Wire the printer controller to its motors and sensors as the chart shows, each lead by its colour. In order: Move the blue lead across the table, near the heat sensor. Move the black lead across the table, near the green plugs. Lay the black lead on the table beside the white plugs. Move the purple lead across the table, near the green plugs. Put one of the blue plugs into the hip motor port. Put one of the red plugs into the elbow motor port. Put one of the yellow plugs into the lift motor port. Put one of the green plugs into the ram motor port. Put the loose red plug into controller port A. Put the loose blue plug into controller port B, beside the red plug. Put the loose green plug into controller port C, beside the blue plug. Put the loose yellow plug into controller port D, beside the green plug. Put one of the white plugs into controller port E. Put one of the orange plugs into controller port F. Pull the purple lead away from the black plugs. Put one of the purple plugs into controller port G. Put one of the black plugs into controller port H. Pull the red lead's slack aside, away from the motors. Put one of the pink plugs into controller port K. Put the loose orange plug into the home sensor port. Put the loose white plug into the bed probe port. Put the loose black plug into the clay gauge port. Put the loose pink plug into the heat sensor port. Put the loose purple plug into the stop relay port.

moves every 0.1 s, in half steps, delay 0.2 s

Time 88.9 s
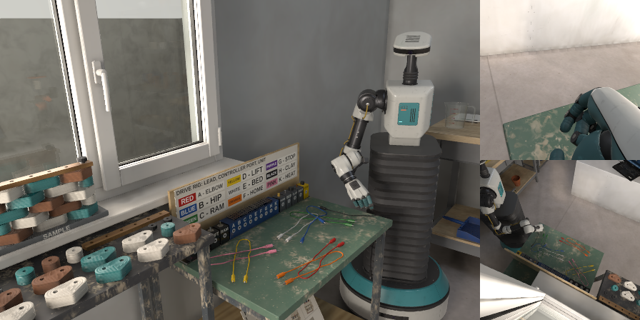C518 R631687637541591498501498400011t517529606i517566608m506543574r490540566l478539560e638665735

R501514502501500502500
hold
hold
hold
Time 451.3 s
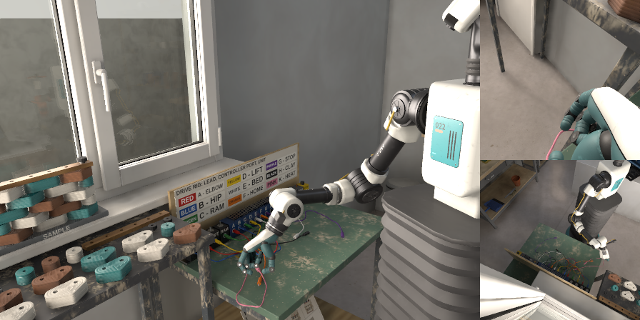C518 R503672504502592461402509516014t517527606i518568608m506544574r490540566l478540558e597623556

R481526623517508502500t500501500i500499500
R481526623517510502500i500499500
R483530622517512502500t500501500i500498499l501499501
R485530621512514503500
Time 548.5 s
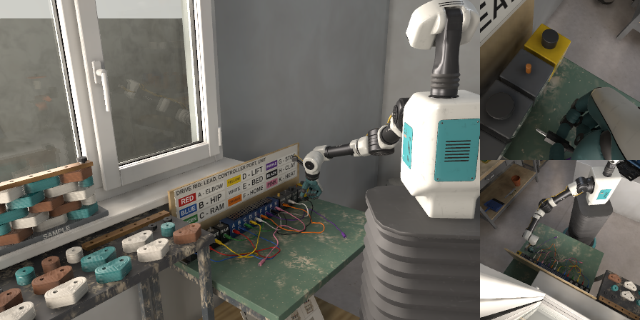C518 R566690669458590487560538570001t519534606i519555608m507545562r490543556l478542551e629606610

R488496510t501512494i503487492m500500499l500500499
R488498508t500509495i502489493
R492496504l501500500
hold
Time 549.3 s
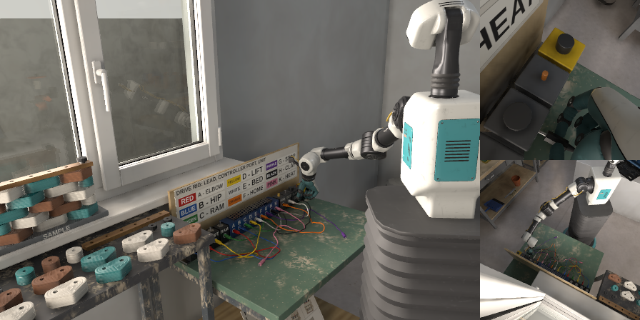C518 R563691671458590488560538570001t519534606i519555608m507545562r490544555l478542550e623607609

R496496504500502498500t501511494i503487491m500500499r499500499
R490494508498508498500t500509495i502488492
R484494509498514496500t501510495i503488492
R482492509498518494500t502513493i503485490m500500501
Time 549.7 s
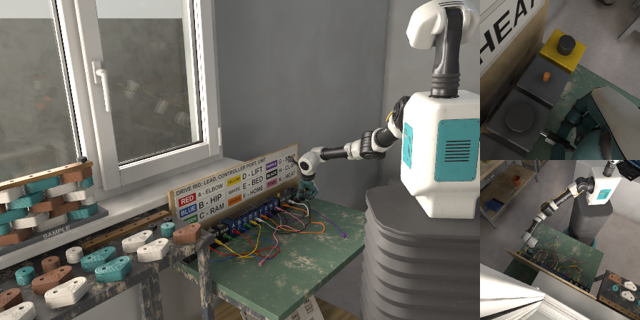C518 R562690672459590488562538569001t518534606i519555608m507545562r490544555l478542550e621608609

R480492509498518494500t503516491i503483487
R480492511498516496500t504518490i505481486
R482492509498508498500t505520488i505479484
Rt506522486i506478482
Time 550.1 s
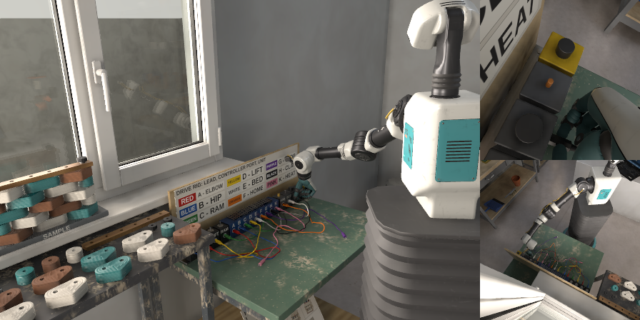C518 R560690674461591491571537560001t516534606i519555608m507545563r489544555l478542550e612607608

R494494502502496502500
R500494498504488504500
R504494496504482506500
R506496494504482506500
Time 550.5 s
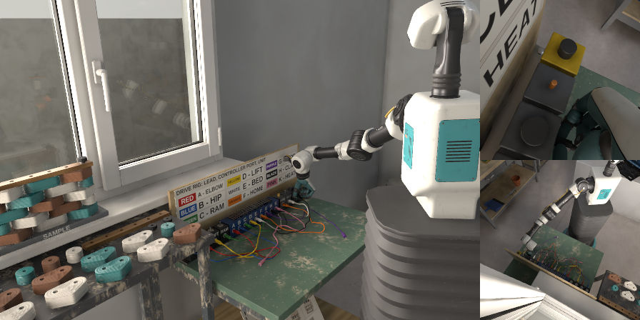C518 R560690674461591490570537562001t516535606i519555608m507545563r489544555l478542550e613607608

R504496494502488504500
R504496494502494502500t504521487
Rt502517491i504482487m500500499
Rt501512494i503486490m500500498l500500499
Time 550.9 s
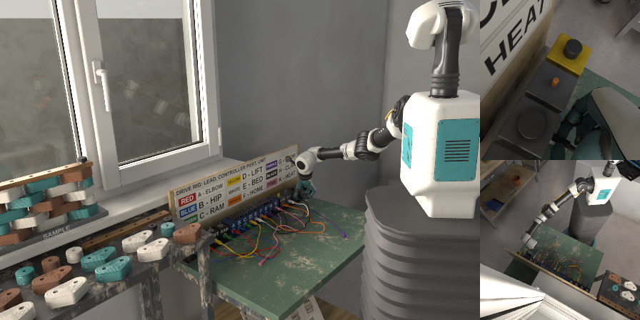C518 R560690673459590488563537568001t519535606i519555608m507545563r489544555l478542550e618608608

R502496496t501511494i503487491m500500499
R502496496t501507497i502491495l501500500
Rt500501499i500498499m500500501l500500501
Rt500498500i499501500
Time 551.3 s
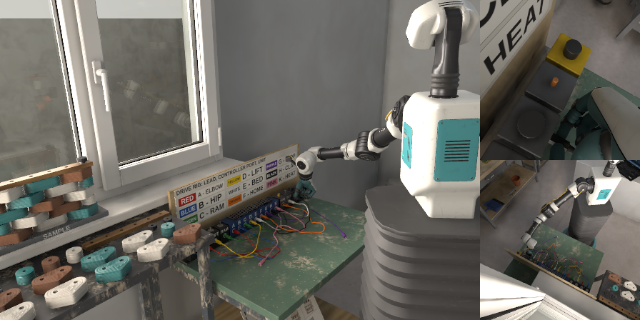C518 R561690673459590488563537568001t519534606i519555608m507545561r489544555l478542550e618608608

R502496496t500496501i499503500
Rt499493500i498509499m500499502r500499502l501500501
Rt499492501i499511499m500498506r500498504l501499502
Rt499497499i499507499m500499508r501498507l501499504
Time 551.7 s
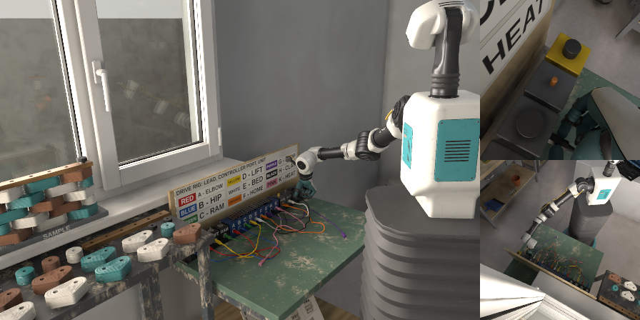C518 R561690673459590488563537568008t519530607i518560608m507545563r489543556l477542551e619608608

Rt499501500i500502500m500499507r500499504l501498506
Rt499503499i500499500m500500506r500500502l500499503
R502494498r500500502l500500502
R504490498l500500502
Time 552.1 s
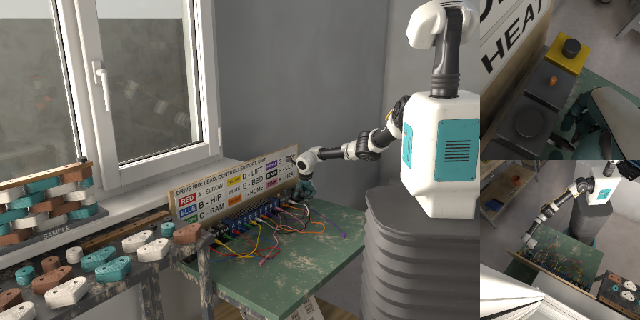C518 R561690673459590488563537568013t518527607i517566608m507543572r490541561l478540556e619608608

R510482498m500500501r500500502
R512472492500494498500r500500502
R511462478500482492500r500500502l501500501
R504456456498470486500
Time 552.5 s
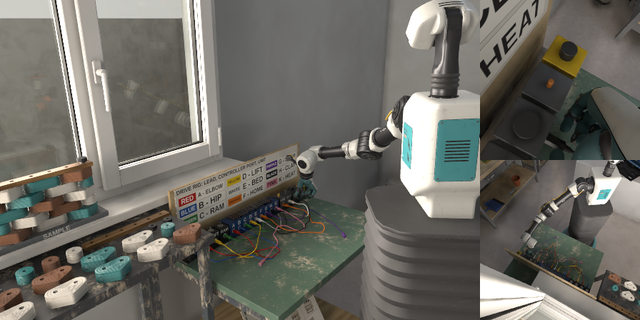C518 R562688673460591488562537569011t517528606i517566608m507543574r490541564l478540558e622606609

R496464430497456480500r500499501
R483476413497444478500r500499501l500499501
R470490399495436482500
R462498393496436488500
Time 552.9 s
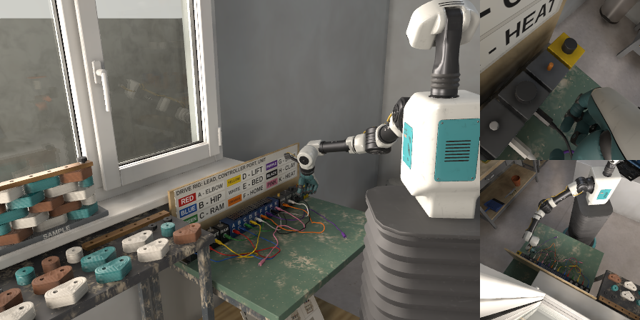C518 R562682661475594478545531584011t517528606i517566608m507543574r490541566l479540559e629603611

R458506383494436496500
R458508379494436500500
R458512373496434506500
R458512373498436510500
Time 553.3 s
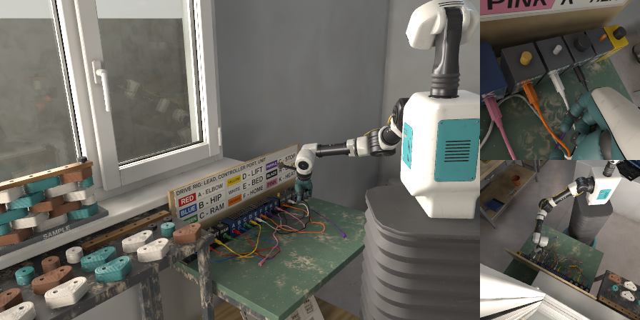C518 R555683638492594468506532594011t517528606i517566608m507543574r490540566l478539559e632607609

R460512371500438514500
R460510371501442516500
R464510371503444520500
R464508371503446524500
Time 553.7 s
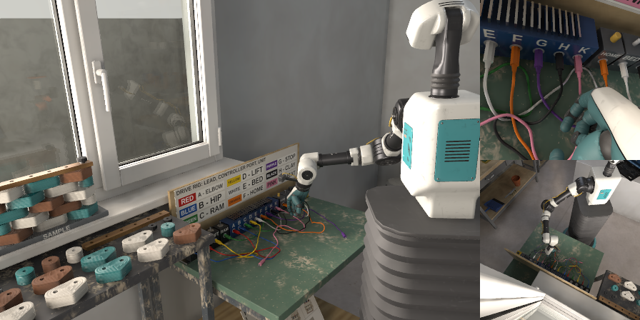C518 R547686613499594467463531588011t517528606i517566608m507543574r490540566l478539559e635615603

R470508377505450526500
R472506387505458526500
R479504405507466524500
R483500427505476520500
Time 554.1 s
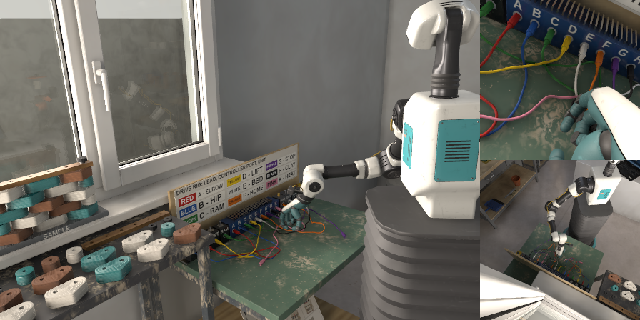C518 R540688588495595469431519570011t517528606i517566608m507543574r490540566l478539559e639624594

R490498452503484516500
R495498472502492510500
R498498488
hold
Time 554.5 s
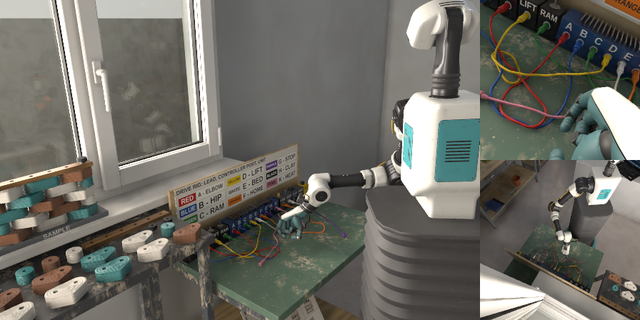C518 R538688578488595471421509561011t517528606i517566608m507543574r490540566l478539559e642629588

hold
R500498498
hold
R500498498500498500500 B504506500
B512518499
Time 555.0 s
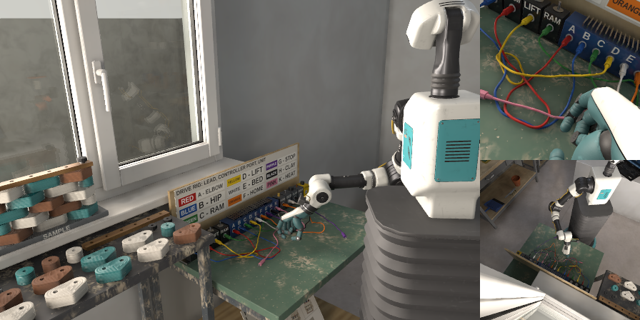C518 R537688577487595471421508561011t517528606i517566608m507543574r490540566l478539559e642629587

B520531498
B526541497
B528543497
B525538497
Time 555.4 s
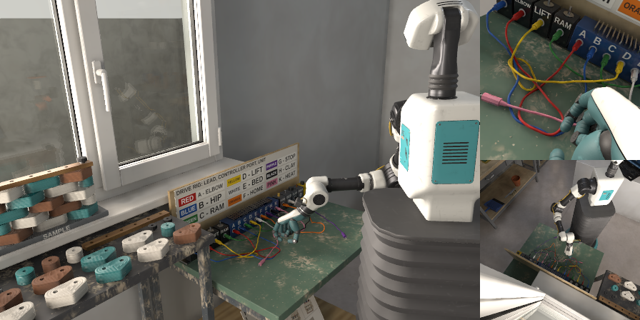C518 R529688568487595471421508561011t517528606i517566608m507543574r490540566l478539559e633630577

B518527498
hold
hold
hold
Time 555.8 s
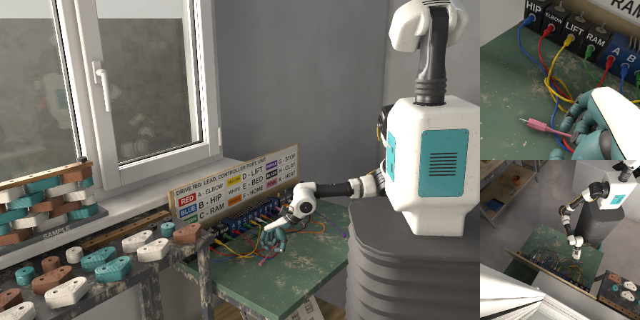C518 R519688557488595471421509561011t517528606i517566608m507543574r490540566l478539559e625629568

hold
hold
hold
hold
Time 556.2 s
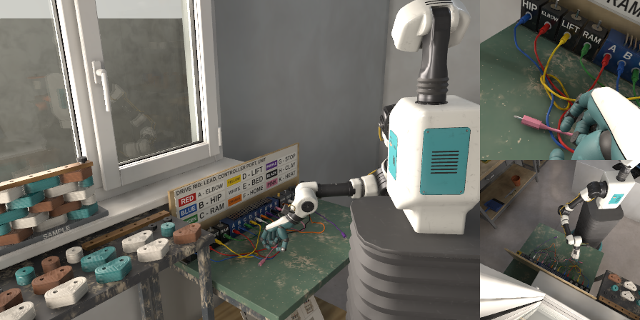C518 R521688559487595471421508561011t517528606i517566608m507543574r490540566l478539559e625629568

hold
hold
hold
hold
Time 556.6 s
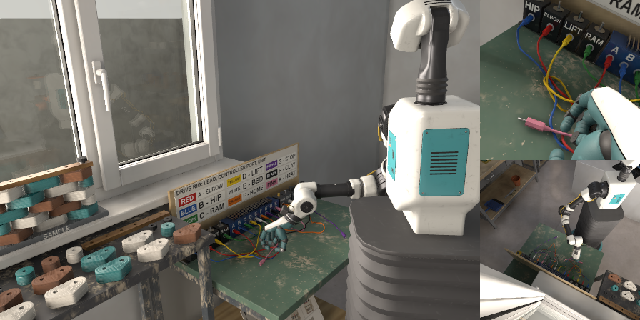C518 R521688559487595471421508561011t517528606i517566608m507543574r490540566l478539559e625629568

E502500
E519499
E548497
E582494
E604492
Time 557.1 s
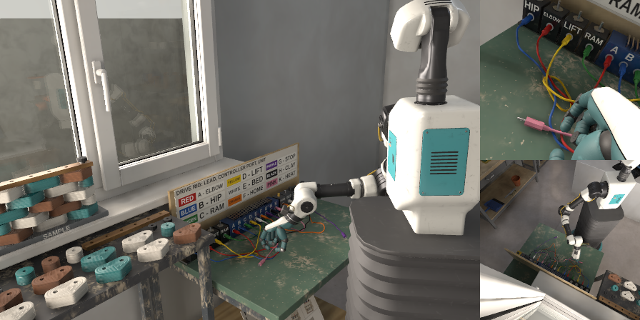C518 R521688559487595471421508561011t517528606i517566608m507543574r490540566l478539559e625629568

E607492
E588493
hold
hold
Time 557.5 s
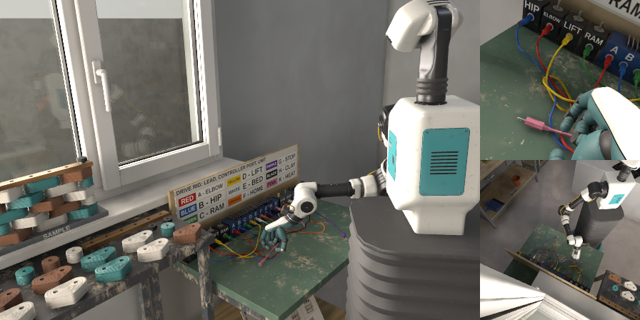C518 R521688559487595471421508561011t517528606i517566608m507543574r490540566l478539559e625629568

hold
hold
hold
hold
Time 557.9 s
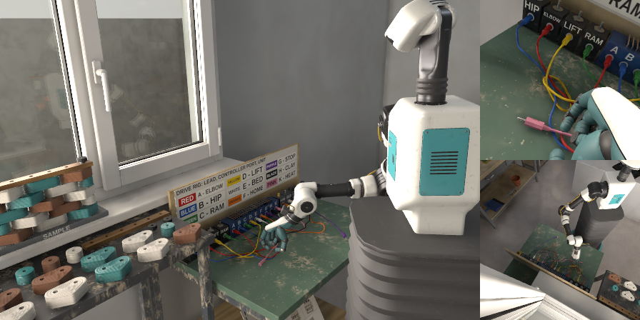C518 R521688559487595471421508561011t517528606i517566608m507543574r490540566l478539559e625629568

hold
R498498492503496502500
R495500481505494503500
R492504465509488505500
R490506457512486507500
R493508464510488506500
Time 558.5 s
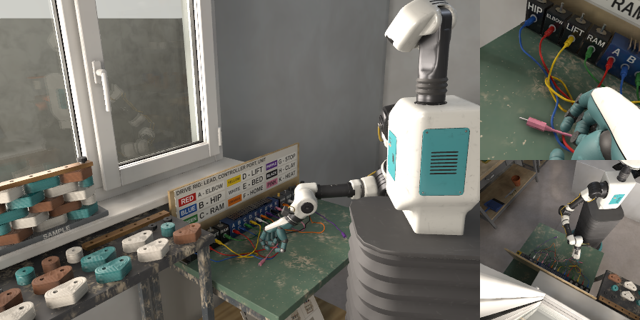C518 R520689557487595472420506559011t517528606i517566608m507543574r490540566l478539559e625631565

R495508476
R496506491
hold
hold
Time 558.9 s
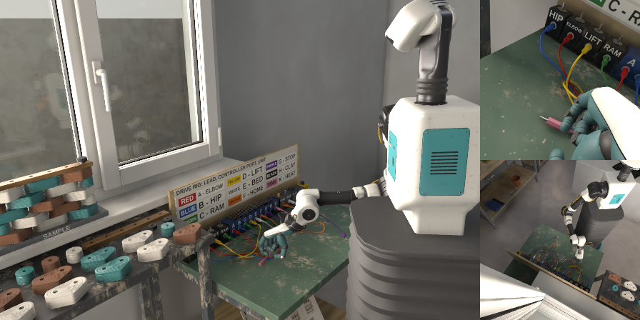C518 R519691551486596477416500554011t517528606i517566608m507543574r490540566l478539559e625635559

hold
R501506498
R501514498
R498518499
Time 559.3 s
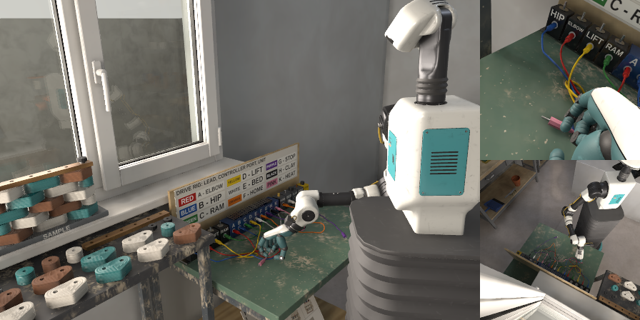C518 R518691551485596477416500554011t517528606i517566608m507543574r490540566l478539559e625635559

R494512503
R488508505
R484504507
R481502510
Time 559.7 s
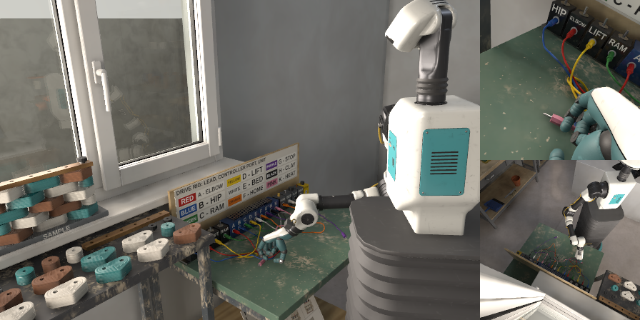C518 R517695552486596477416500554011t517528606i517566608m507543574r490540566l478539559e624636557

R480498511
R479498513
R480498511
R483496509
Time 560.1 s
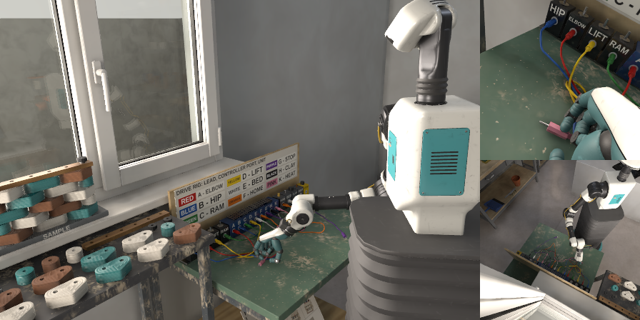C518 R514695554486596477416500554011t517528606i517566608m507543574r490540566l478539559e620636557

R487496506
hold
R497498501
hold
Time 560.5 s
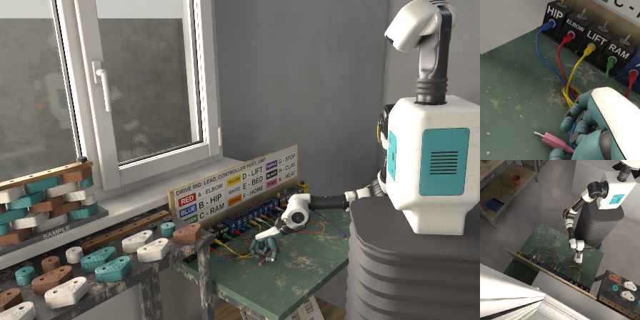C518 R511695556485596477416500554011t517528606i517566608m507543574r490540566l478539559e618637558

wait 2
R501500498
R501504498
R501510498
R499512497
R499510497
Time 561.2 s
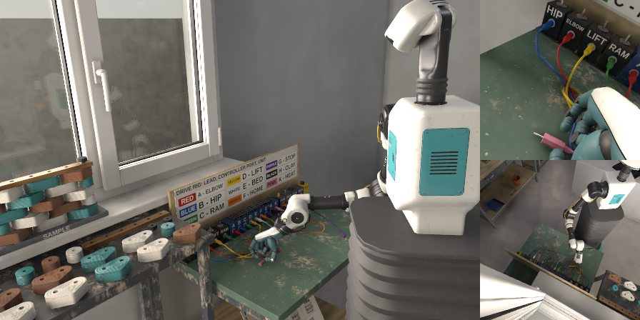C518 R511696556485596477416500554011t517528606i517566608m507543574r490540566l478539559e618637557

R501508498
hold
R501500498
hold
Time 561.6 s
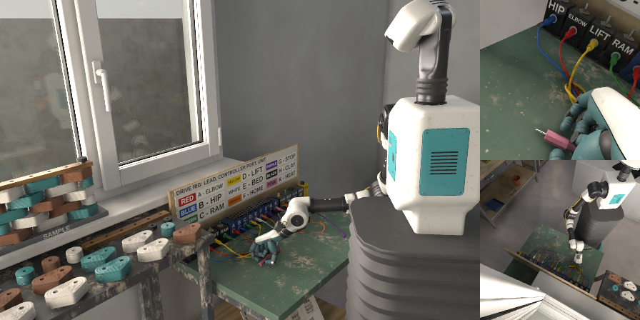C518 R511699556485596477416500554011t517528606i517566608m507543574r490540566l478539559e618637556

hold
R499498497t500505500i500495500
R498500496
R498500499i500495500
R500498500i500495500
Ri501495500
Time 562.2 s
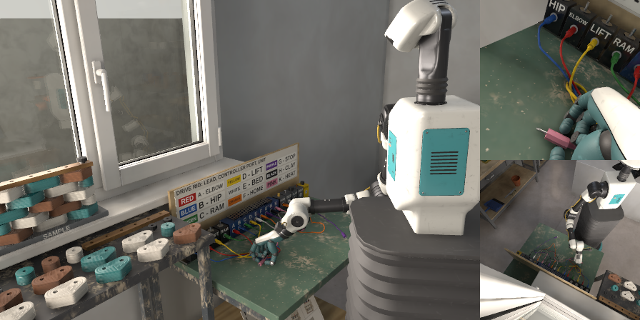C518 R511699555485596477416500554005t517532606i518562608m507543574r490540566l478539559e617638556

Rt500502500i501495500
Rt501502498i501496497
Rt501512493i502489492m500500498r500500498l501500498
Rt503520487i504482486m500500497r500500497
